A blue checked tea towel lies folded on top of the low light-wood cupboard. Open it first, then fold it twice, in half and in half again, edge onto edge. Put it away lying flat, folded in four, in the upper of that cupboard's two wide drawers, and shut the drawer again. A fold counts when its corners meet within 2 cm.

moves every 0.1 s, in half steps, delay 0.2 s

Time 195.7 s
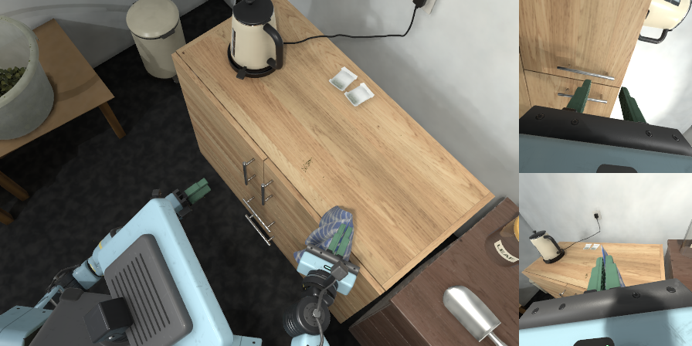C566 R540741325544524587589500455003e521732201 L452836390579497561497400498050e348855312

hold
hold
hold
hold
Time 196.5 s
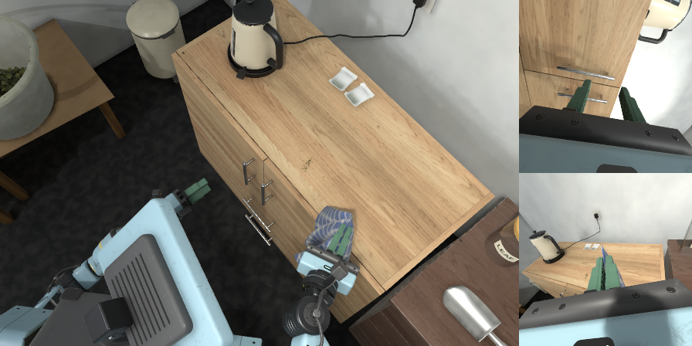C566 R540741325544524587589500455003e521732201 L452836390579497561497400498050e348855312

hold
hold
hold
hold
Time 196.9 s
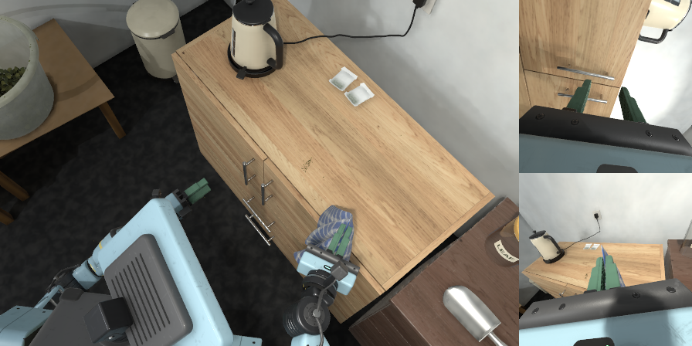C566 R540741325544524587589500455003e521732201 L452836390579497561497400498050e348855312

hold
hold
hold
hold
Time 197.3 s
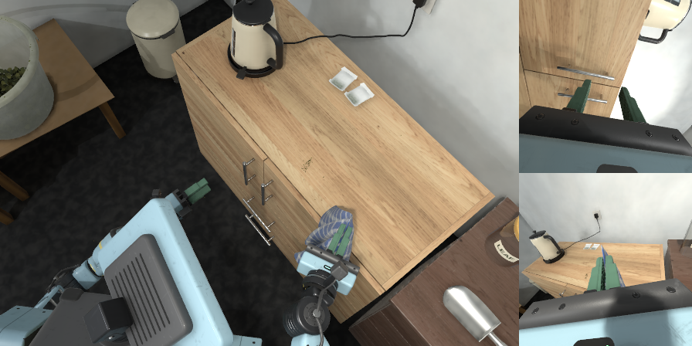C566 R540741325544524587589500455003e522732201 L452836390579497561497400498050e348855312

hold
hold
hold
R503500500
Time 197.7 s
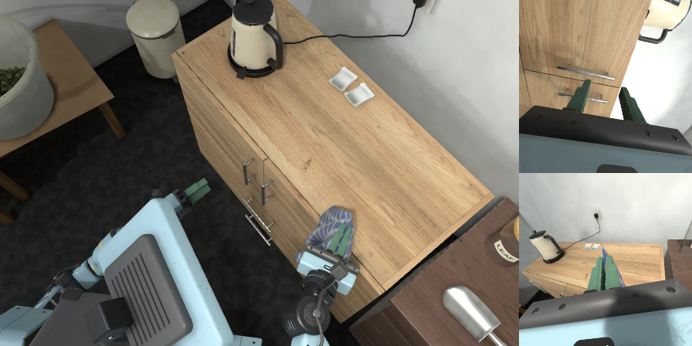C566 R540741325544524587589500455003e522732201 L452836390579497561497400498050e348855312

R517500498503494500500e530530494
R533500494504490499500e556560489
R546502493506488497500e560572491
R544500494506488497500e554574493
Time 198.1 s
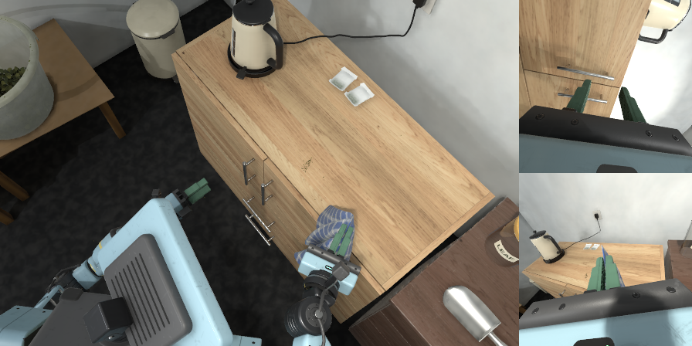C566 R540741325543524587589500455003e524734200 L452836390579497561497400498050e348854312

R536500494506490497500e547568497
R528500495504492499500e535556500
R516500499e521532502
Re507510502
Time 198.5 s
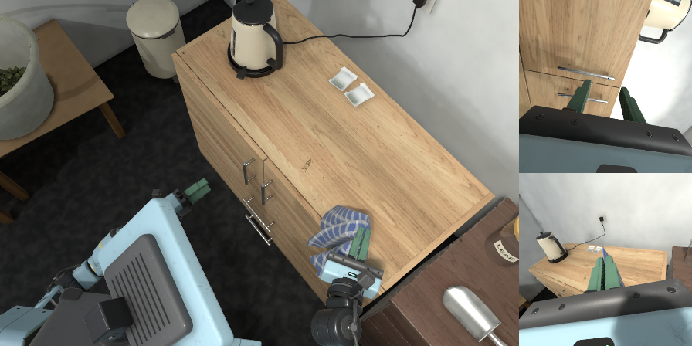C566 R549741324536519591593500464003e536750198 L452836390579497561497400498050e348854312

hold
hold
hold
Re511514503
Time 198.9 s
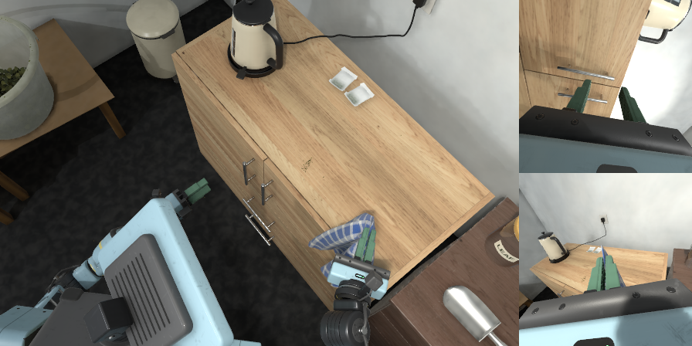C566 R552741324533518593594500466003e539754199 L452836390579497561497400498050e348855312

R501500499e529536514
Re543552523
Re544556530
Re540552534
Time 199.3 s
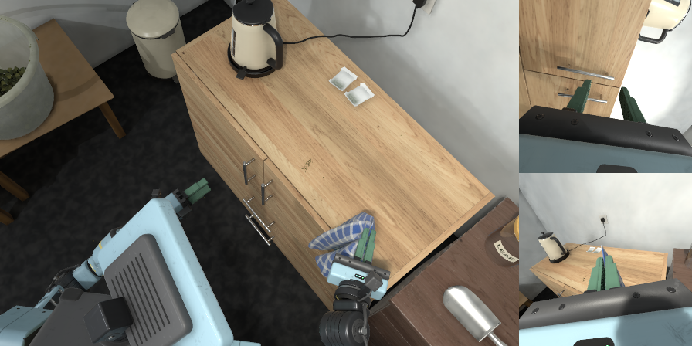C566 R552741323533518593594500466003e541757200 L452836390579497561497400498050e348855312

Re537550537
R500500500e533548535
Re530546538
Re526540536
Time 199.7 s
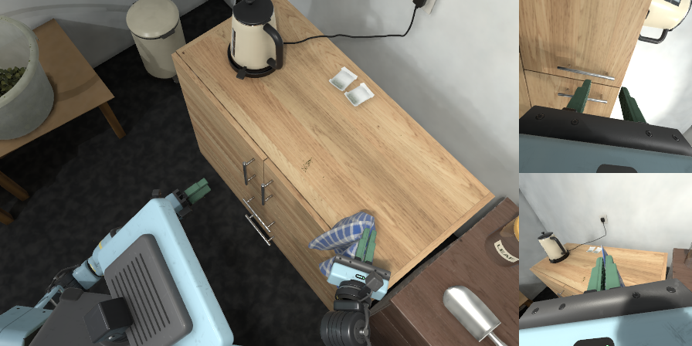C566 R552741323533518593594500466003e550769207 L452836390579497561497400498050e348854312

Re522534535
R500502500e519534532
Re516530532
Re513524532
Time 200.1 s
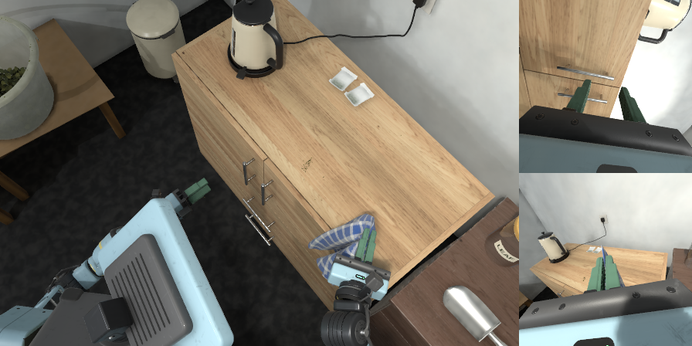C566 R552741323533518593594500466003e556778215 L452836390579497561497400498050e348854312

Re512522530
Re510520529
R501500501e509518524
R501500501501500501500e508516523
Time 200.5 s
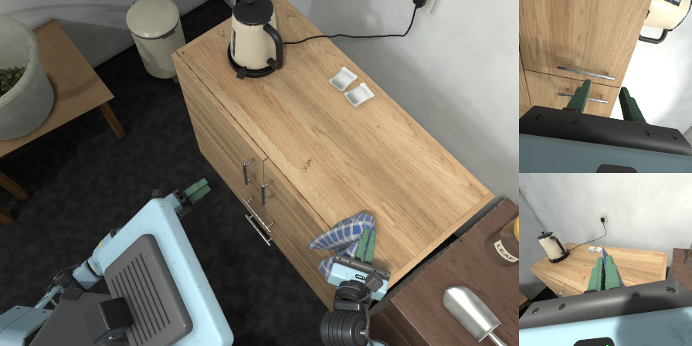C566 R552741323533518593594499466003e559784221 L452836390579497561497400498050e348855312

R500500500e509516522
Re506512519
Re505512517 Le500502500
hold
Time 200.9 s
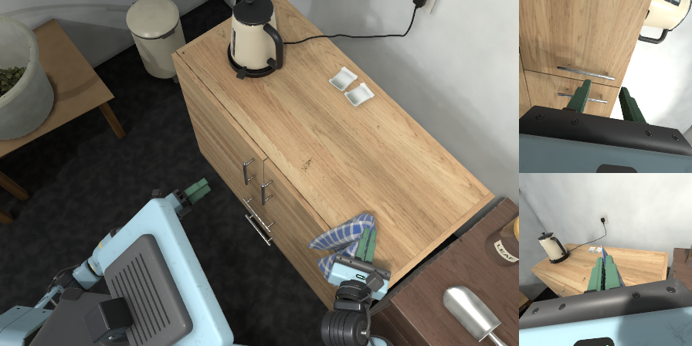C566 R552741323533517593594500466003e561788226 L452836390579497561497400498050e348854312

hold
hold
R500500500
hold
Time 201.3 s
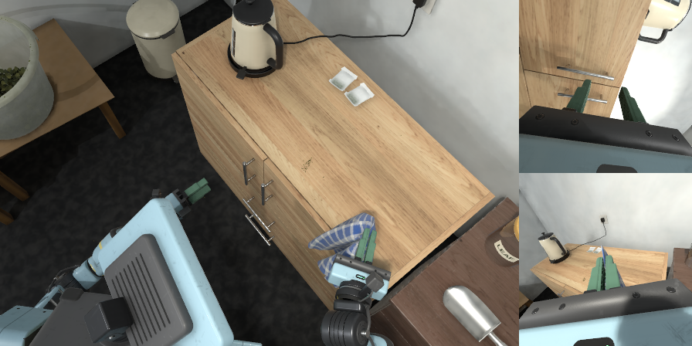C566 R552741323533517593594500466003e561789229 L452836390579497561497400498050e348855312

hold
hold
hold
hold
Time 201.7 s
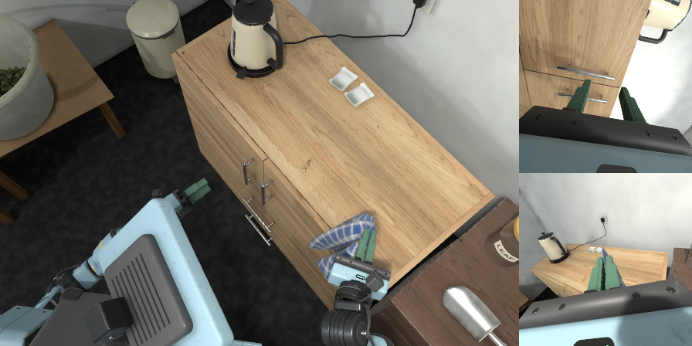C566 R552741323533517593594500466003e561789228 L452836390579497561497400498050e348855312

hold
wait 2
R500500500500498500500
hold
hold
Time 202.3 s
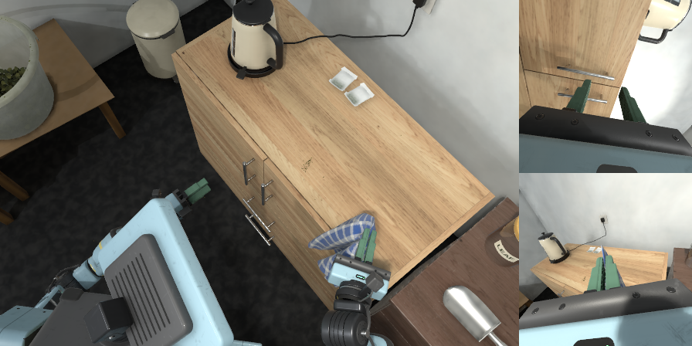C566 R552741323533517593594500466003e561789228 L452836390579497561497400498050e348855312

hold
hold
hold
hold
hold
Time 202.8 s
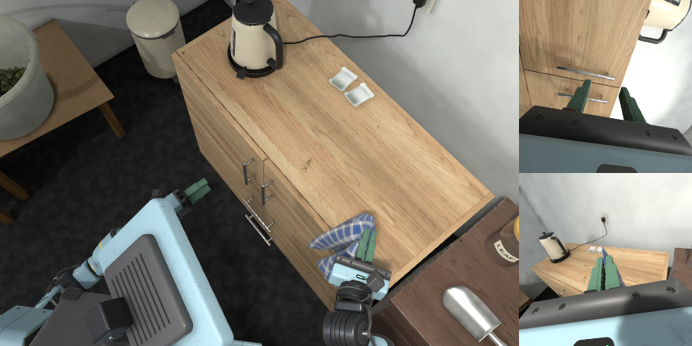C566 R552741323533517593594500467003e561789228 L452836390579497561497400498050e348855312

hold
hold
hold
hold
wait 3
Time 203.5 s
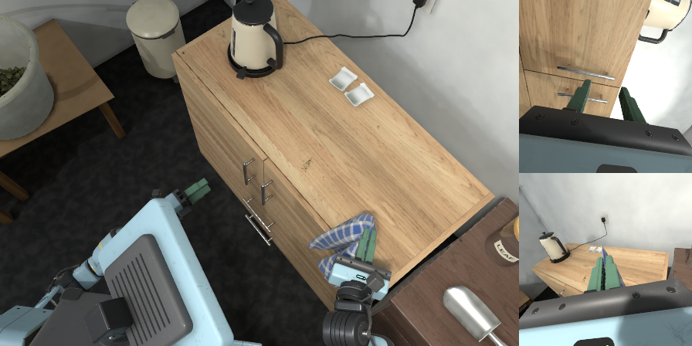C566 R552741323533517593594500467003e561789228 L452836390579497561497400498050e348855312

hold
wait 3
R491492517500502500500 L500504500499500501500
R479482536 L501510499496500504500
R470472556500502500500 L503518500496500507500
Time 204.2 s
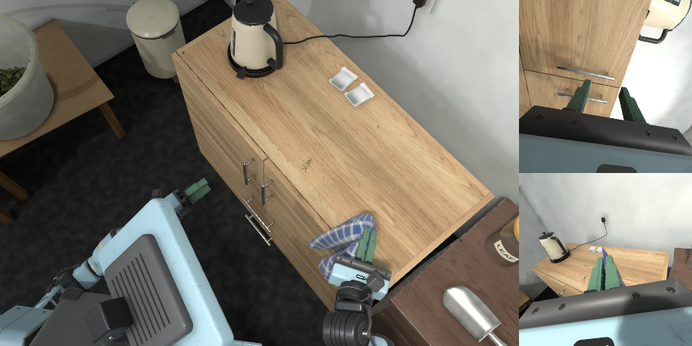C566 R552741324533517593594500467003e561789228 L452836390579497561498400498050e348855312

R465468565 L503520497494500508500
R462466571500502500500 L504522496494500508500
R461466572500504500500e500454599 L504522496494500508500
R461466572e491460602 L504522499494500508500
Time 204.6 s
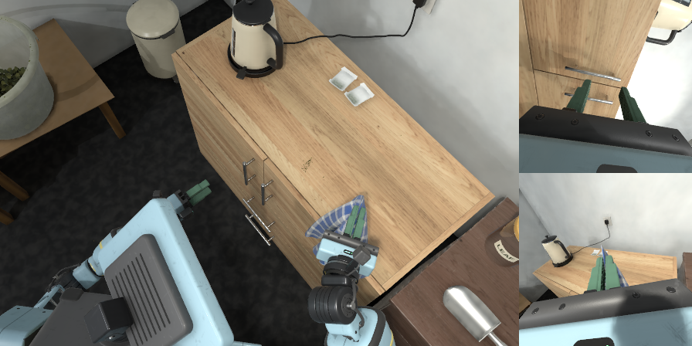C566 R545734336534518592594500466003e564780241 L453840390579503561503400502050e348854313

R461468572500502500500e484466600 L504522499491500508500
R458468569500504500500e477462593 L506524497491500508500
R454472571 L506524497494500508497
R450474572 L507526496494500508500
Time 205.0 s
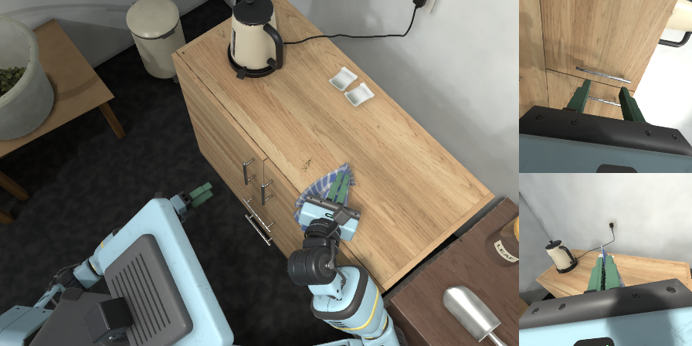C566 R537727352536518592593500464003e562771263 L454845389579511560509401507050e348854313

R447480572500502500500 L509526497494500508500
R440484576500504500500 L510526499494500508500
R434488579497502500500 L510528499494500508500
R428494578497502500500 L511530498496500507500
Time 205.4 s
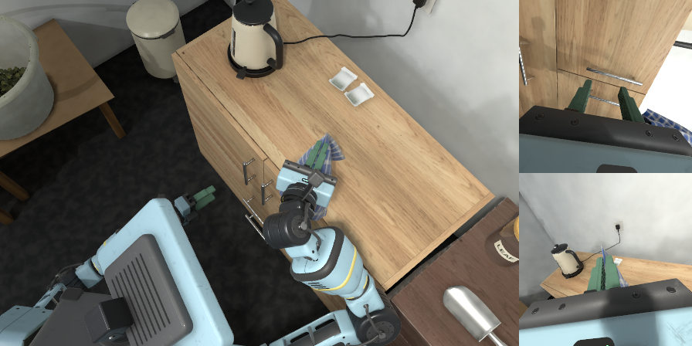C566 R526722368537519591592500462003e555763282 L456850389578519560515402511047e350854314

R428498576499502501500 L513532499496500507500
R425502575499502501500 L513534499493500507500
R425504575497502500500 L513532499493500507497
R423506573497502500500e429478553 L513532499496500507500
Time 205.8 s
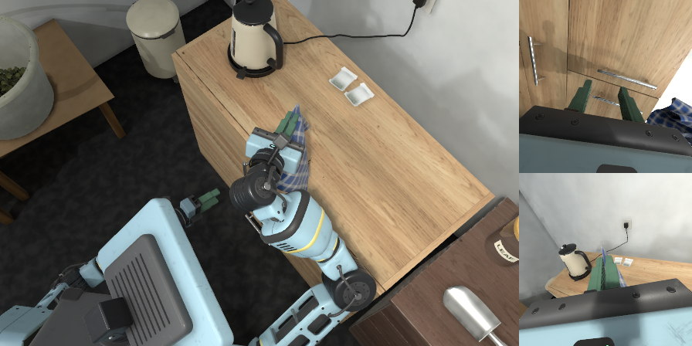C566 R512721383539521590592500460003e542757299 L458856388577525559520403515047e352854314

R423512567499502501500 L513530499496500507500
R422522560499502501500 L514530498494500508500
R422532551496502501500 L516530499496500507500
R425540540497504503500 L516528499497500506500
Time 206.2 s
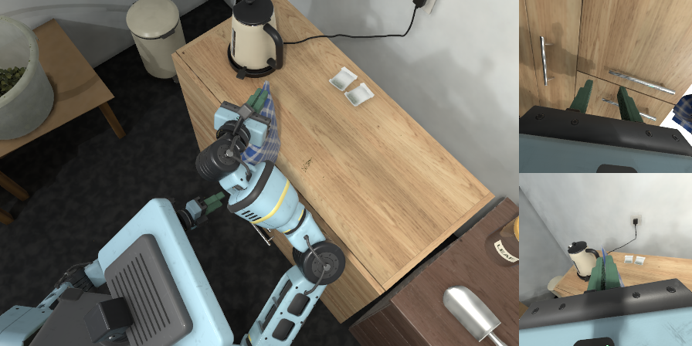C566 R496723399540523589591500459003e526752312 L461863388575531558525405519044e355854315

R430544530497506503500 L514524498496500504500
R433552522496508501500 L513524499496500504500
R434556518494506503500 L513524499
R436558514494506503500 L514522500497500503500
